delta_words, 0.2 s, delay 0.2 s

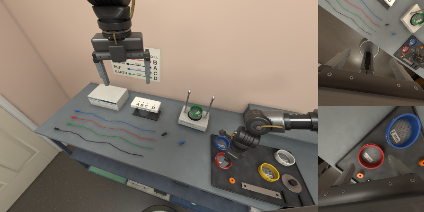R 360 668 269, 0 100 0, 67 0 74, 94. L -94 214 316, 0 100 0, 100 0 9, 110. Base. Camera 743, 0 72 70, 100 0 0

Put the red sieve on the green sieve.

R down 5 L right 0 B500500500
